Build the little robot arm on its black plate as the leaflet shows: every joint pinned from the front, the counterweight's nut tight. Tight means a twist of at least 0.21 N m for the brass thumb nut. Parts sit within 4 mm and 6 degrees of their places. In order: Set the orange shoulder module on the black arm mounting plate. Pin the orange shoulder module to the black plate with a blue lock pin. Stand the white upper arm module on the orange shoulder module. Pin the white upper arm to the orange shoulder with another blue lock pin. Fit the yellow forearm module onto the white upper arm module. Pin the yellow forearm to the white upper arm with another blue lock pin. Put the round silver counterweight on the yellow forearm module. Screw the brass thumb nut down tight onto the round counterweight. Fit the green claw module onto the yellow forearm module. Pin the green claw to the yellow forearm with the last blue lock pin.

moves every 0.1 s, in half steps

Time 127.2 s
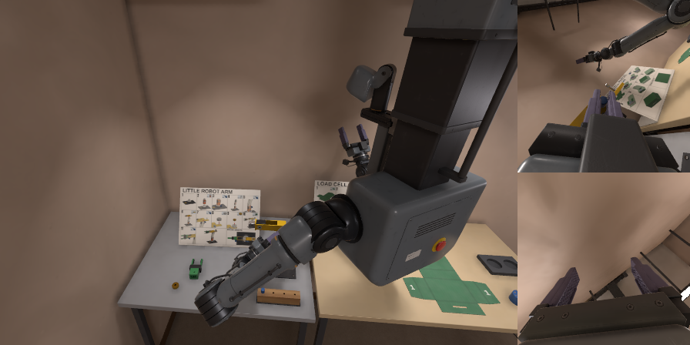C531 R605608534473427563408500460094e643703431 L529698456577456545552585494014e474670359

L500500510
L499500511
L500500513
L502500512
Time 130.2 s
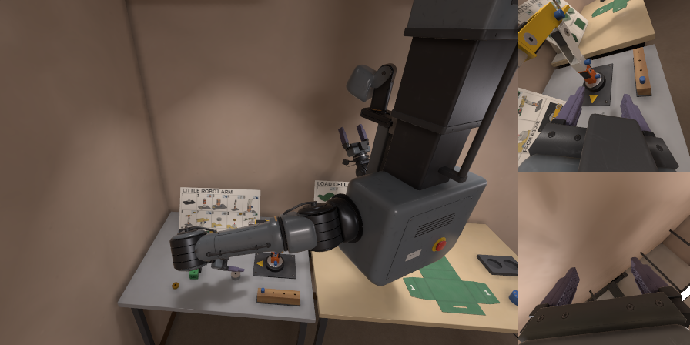C531 R605608534473427563408500460094e643703430 L485726442583552520492547412068e457637376

L434546517451496545500
L435550527455492547500
L442554534460490543500
L456556538466490538500
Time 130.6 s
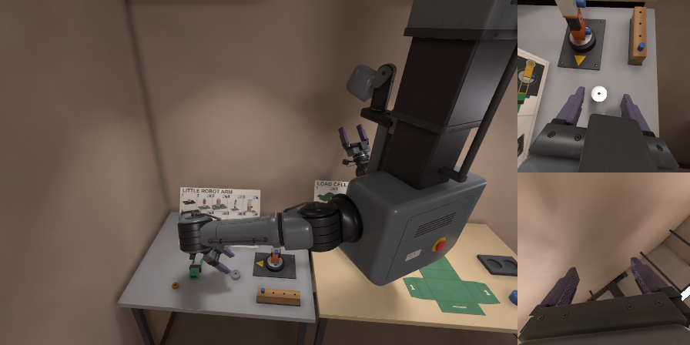C531 R605608534473427563408500460094e643703430 L471737447561579502489511401068e458638391

L483556529479494528500
L507548518491498515500
L512530506497498505500
L507510502
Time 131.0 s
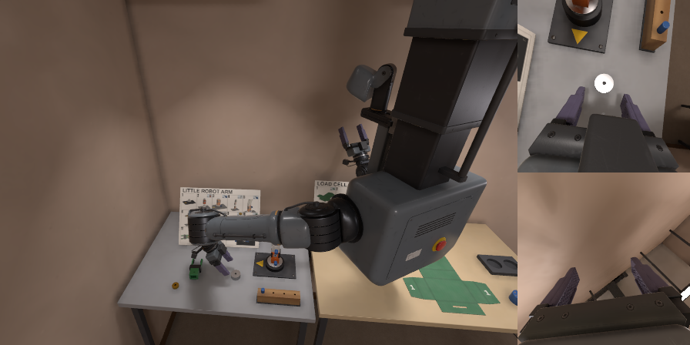C531 R605608534473427563408500460094e643703430 L470746451550586496492500400068e461642400

hold
hold
hold
hold
hold
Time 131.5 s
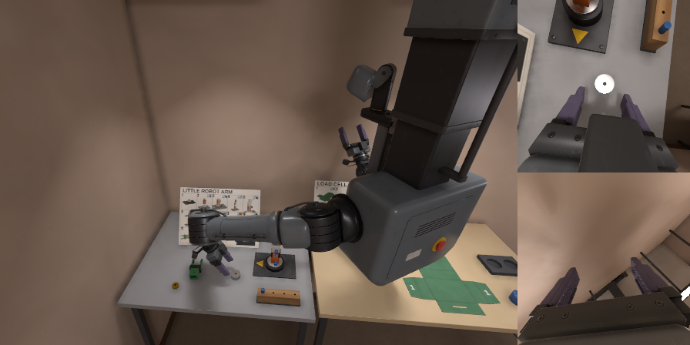C531 R605608534473427563408500460094e643703430 L470746451550587496492500400068e461642400

L512518498
L523536497500502500500
L527544496
L524542498
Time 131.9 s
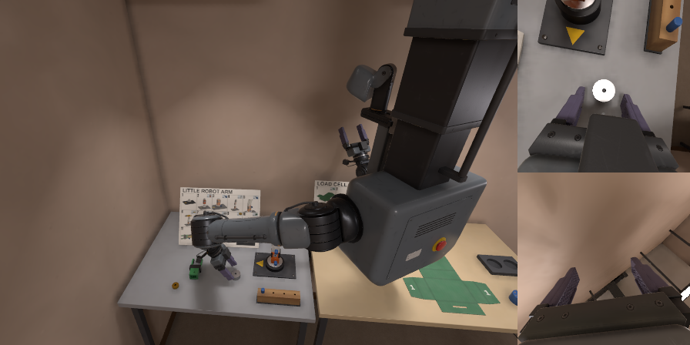C531 R605608534473427563408500460094e643703430 L474753451550587495491500400068e463645400

L519532498
L513522500
L507512499
hold
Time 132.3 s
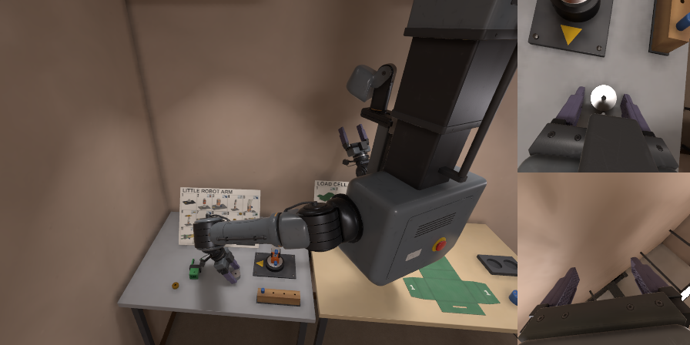C531 R605608534473427563408500460094e643703430 L477758450550587495491500400068e464648401

hold
L497500500500500500460
L500500500500500500460
L500500500500500500460
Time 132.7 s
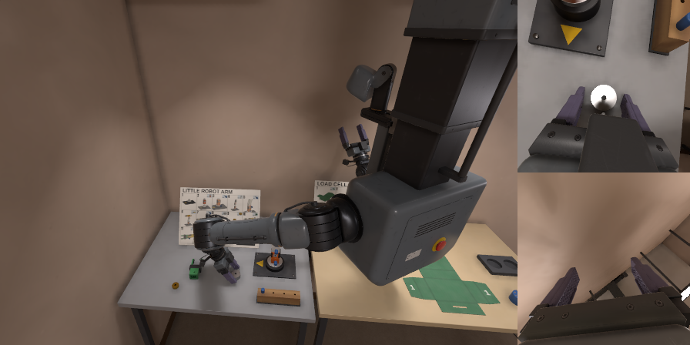C531 R605608534473427563408500460094e643703430 L477758450550587495491500400068e464648401

hold
L500500500500500500460
L500500500500500500460
L500500500500500500490
L500500500500500500490
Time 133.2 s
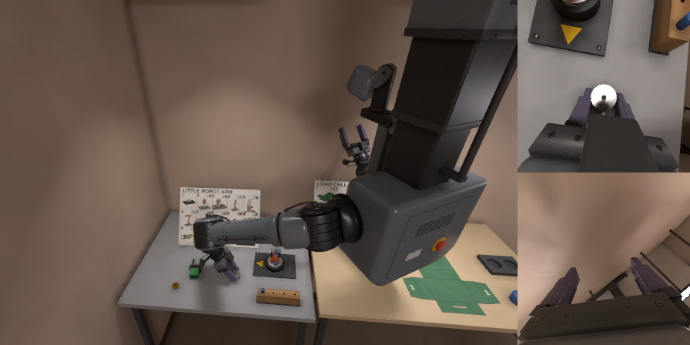C531 R605608534473427562408500460094e643703430 L477758450550587495491500400043e464648401

L500500500500500500490
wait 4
L500474500
L502446499
L505424496500496500500e475452456
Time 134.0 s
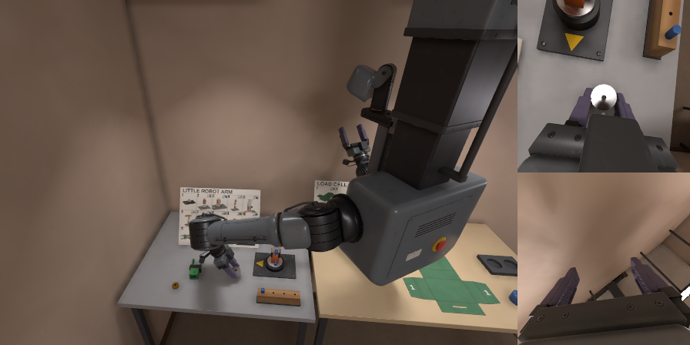C531 R605608534473427562408500460094e643703430 L477751450549587496491500400043e462645398

L512410493500490500500
L528400487500484500500
L544398485500478500500
L555400489499474498500
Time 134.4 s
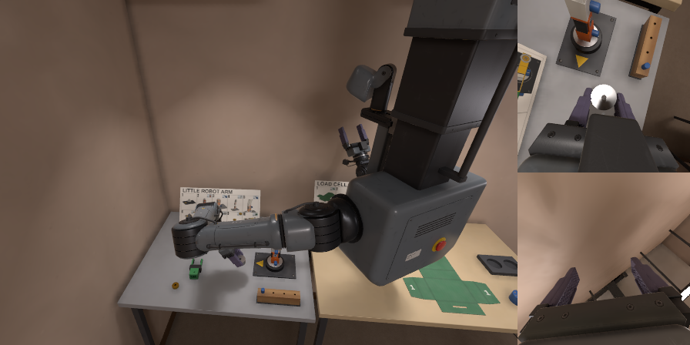C531 R605608534473427562409500460094e643703431 L484729447548588503506500400043e456634382

L562402494499474498500
L567406500500472497500
L572408503500472497500
L575410506499472496500
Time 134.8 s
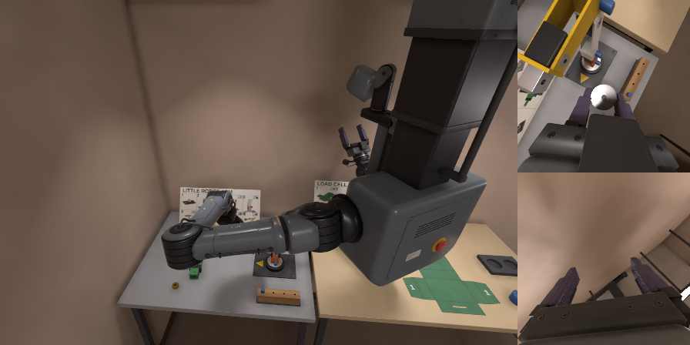C531 R605608534473427562408500460094e643703431 L500708447547587513527500404043e456628368

L575414514501474494500
L580418520501478494500
L583422526500480497500e496486521
L585428532500488497500e493486549
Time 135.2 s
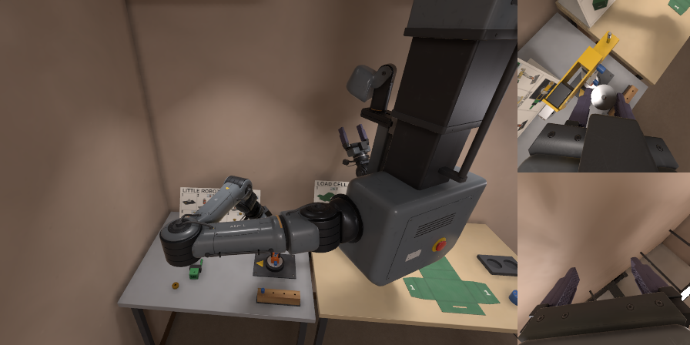C531 R605608534473427563408500460094e643703431 L518690451546586521543500410043e455624368

L586434536500494497500
L585446542
L585460547
L572490547
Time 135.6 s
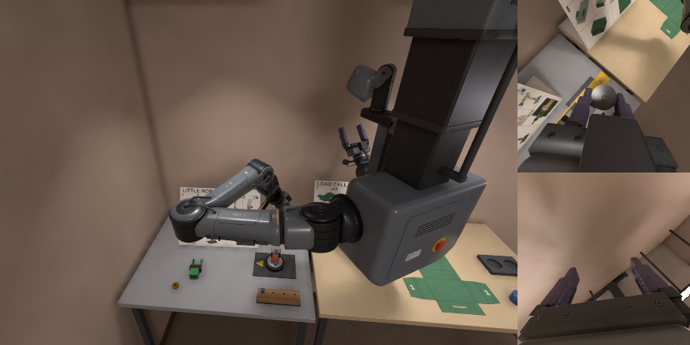C531 R605608534473427563408500460094e643703430 L537680461546586522544499410043e456623387

L554518541
L530536524
L510540510e503514510
L498526501
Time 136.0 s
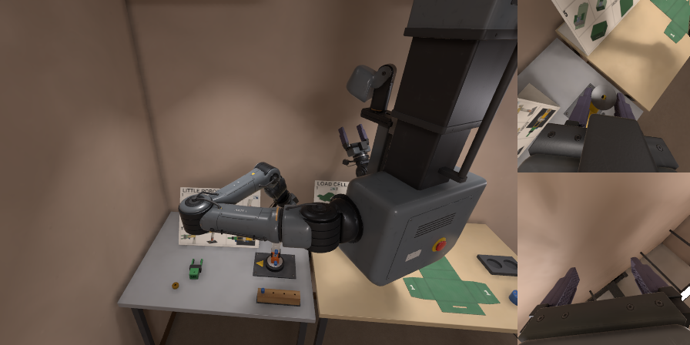C531 R605609534473427563408500460094e643703431 L543687465547586522544499410043e458627398

hold
hold
L500500500
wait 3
L500500500
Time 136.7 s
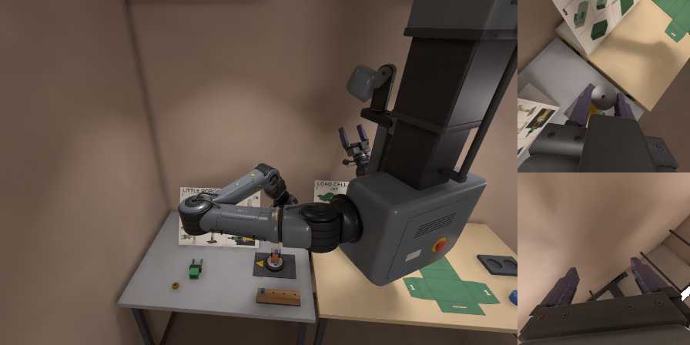C531 R605608534473427562408500460094e643703431 L542688465547586522544499410043e458627398

L500506500
L500510500
L500510500
L500508500
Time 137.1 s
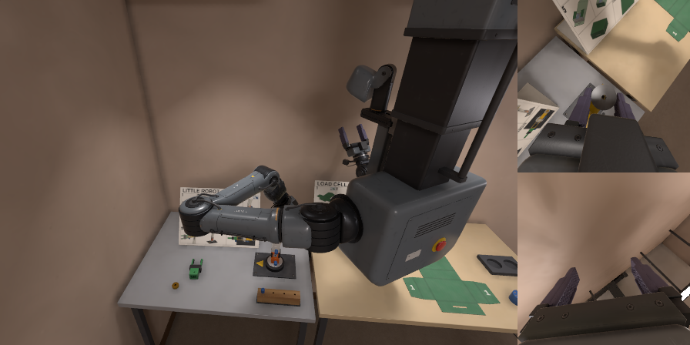C531 R605608534473427563408500460094e643703431 L542690465547586522544499410043e458628398

L500510500
L500510500
L500510500
L499510498
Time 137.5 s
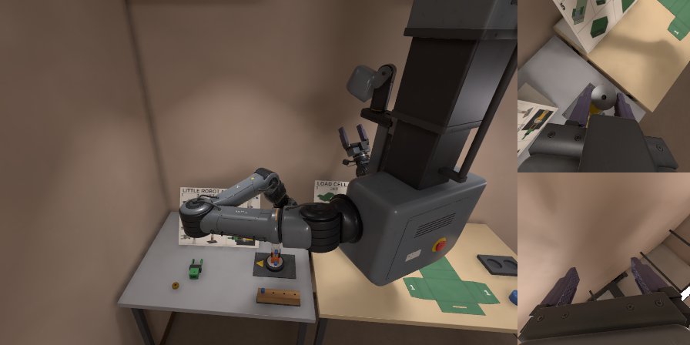C531 R605608534473427563408500460094e643703431 L543693465547586522544499410043e458630398

L499510498
L500510500
L500510500
L500510500
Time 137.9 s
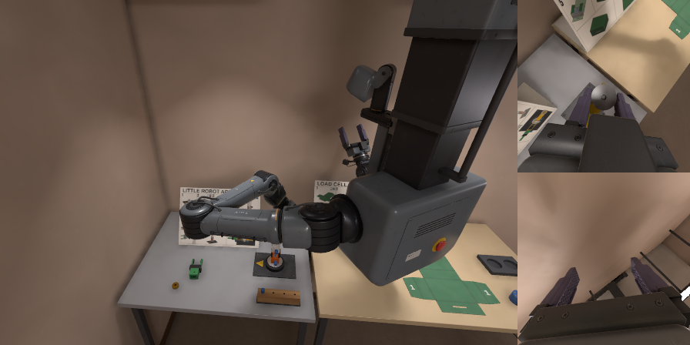C531 R605608534473427563408500460094e643703431 L543695465547586522544499410043e458631397

L500510500
L500508500
L500508500
L500510500
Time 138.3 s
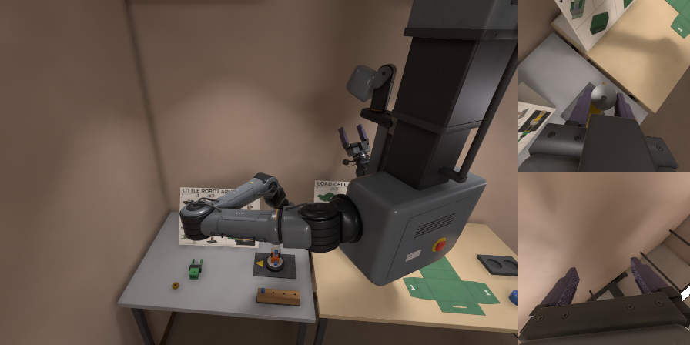C531 R605608534473427563408500460094e643703431 L543697465547586522544499410043e459632397

hold
L500504500500500500531
hold
hold
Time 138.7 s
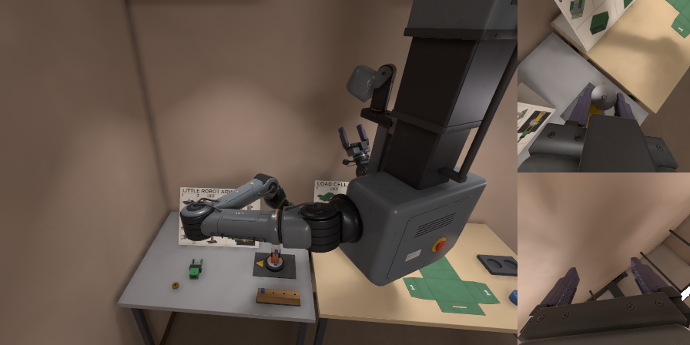C531 R605608534473427562408500460094e643703431 L543698465547586522544499410046e459632397

hold
hold
hold
hold
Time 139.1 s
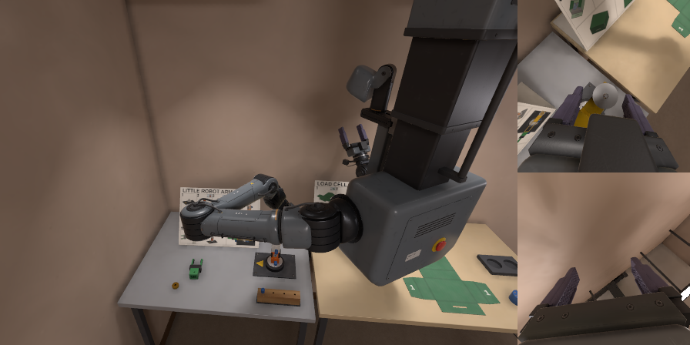C531 R605608534473427563408500460094e643703431 L543698465547586522544499410074e459633397

hold
L488476494
L471450487500500500480
L456430481
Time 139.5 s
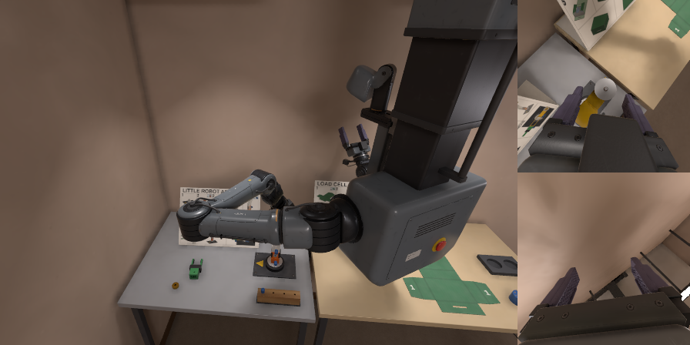C531 R605608534473427562408500460094e643703431 L538691463547586522544499410074e457630394

L447424476
L425436474
L400458473
L386484471
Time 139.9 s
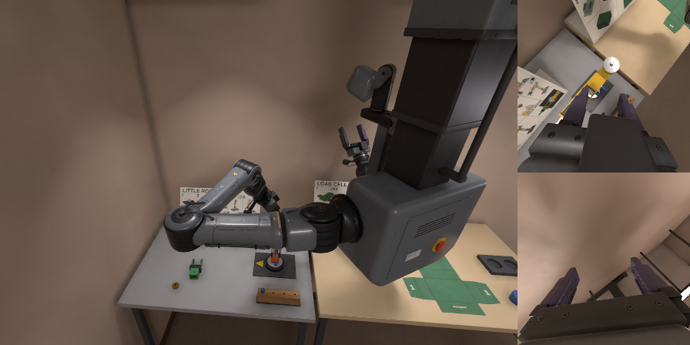C531 R605608534473427562409500460094e643703431 L520679458546586523544499410054e455622378

L384504471
L383518474
L383526474497498500500
L385532475493490503500
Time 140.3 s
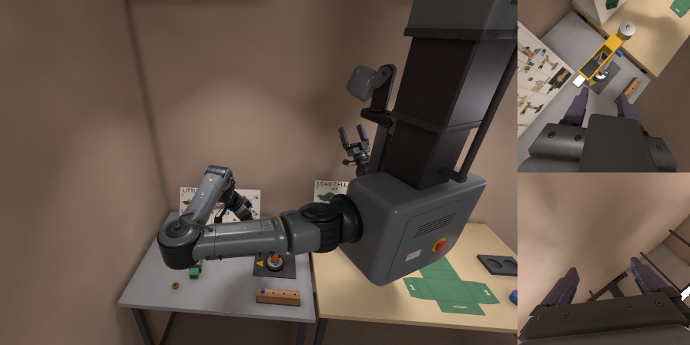C531 R605608534473427563408500460094e643703431 L493683452547586522546498411054e456621363

L385538475485482507500
L385542475479474509500e497496503
L386546477478470510500
L384550478477466513500
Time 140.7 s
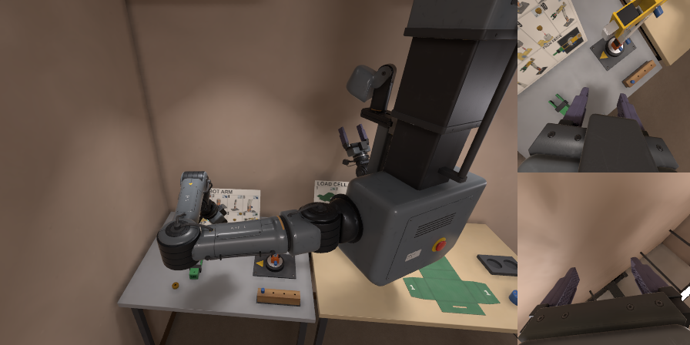C531 R605608534473427563408500460094e643703431 L467693447537591517563489423054e456621363

L389556477476462515500
L389558477477458516500
L390560479478456518500
L391564480478456518500
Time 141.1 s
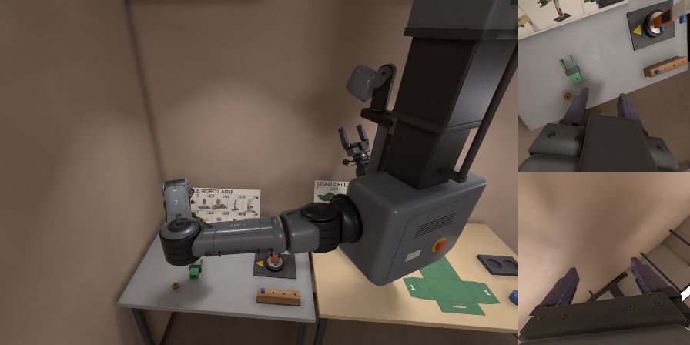C531 R605608534473427563408500460094e643703431 L443706442522597510585486449054e455623368

L394568480481458518500
L398574482484460518500
L404580483485462520500e502520550
L415586484490466519500
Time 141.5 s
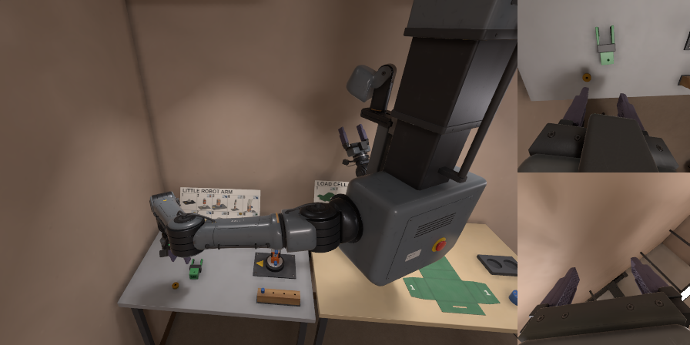C531 R605608534473427563408500460094e643703431 L420722437508600503597493478054e455628378

L427588490493472516500
L454590494493480511500
L480586501496488508500
L494572502499494506500
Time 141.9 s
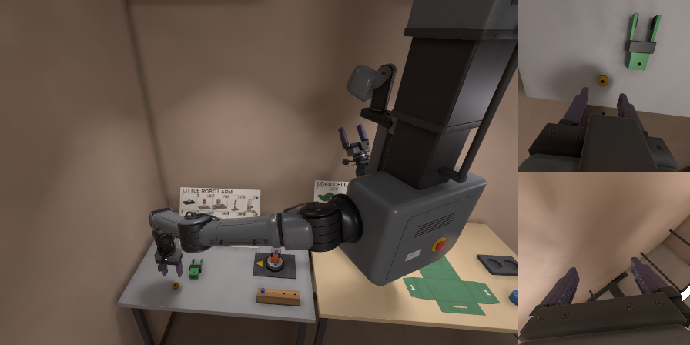C531 R605608534473427563408500460094e643703431 L412739436502600500600498490054e458637389

L498556501
L500530503
hold
hold
